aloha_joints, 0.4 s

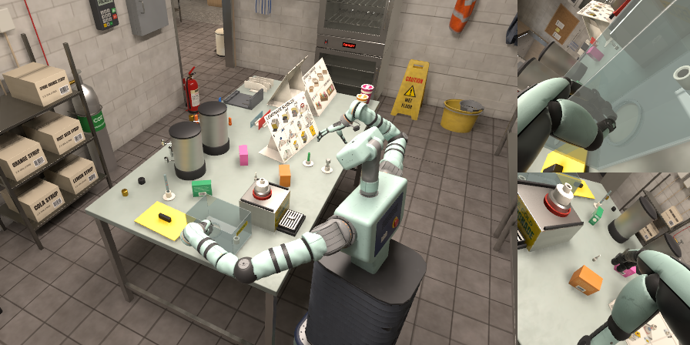R joints 32 85 19 124 137 -111 54, 384 -311 324, -1 0 -100, 87 50 -1, 81, tips 13 -25 95, 18 104 95, 3 105 97. L joints 50 67 -38 68 144 -71 -50, 582 350 95, 14 -24 -96, -47 84 -28, 0, tips 15 -39 99, 21 -47 103, 5 -55 105. Torso joints 231. Base. Camera -314 1077 1314, 51 -61 -61, -77 -64 0
[0.872, 1.177, -0.665, 1.187, 2.521, -1.234, -0.872, 0.00, 0.015, -0.039, 0.099, 0.021, -0.047, 0.103, 0.005, -0.055, 0.105, 0.558, 1.481, 0.335, 2.170, 2.383, -1.934, 0.940, 1.00, 0.013, -0.025, 0.095, 0.018, 0.104, 0.095, 0.003, 0.105, 0.097, 0.231, 0.000, 0.000, 0.000]

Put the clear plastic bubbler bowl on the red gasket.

[0.924, 1.240, -0.644, 1.236, 2.557, -1.288, -0.770, 0.00, 0.021, -0.067, 0.076, 0.016, -0.030, 0.094, 0.004, -0.054, 0.105, 0.554, 1.479, 0.339, 2.172, 2.383, -1.935, 0.941, 1.00, 0.013, -0.026, 0.094, 0.018, 0.104, 0.095, 0.003, 0.105, 0.096, 0.231, 0.000, 0.000, 0.000]
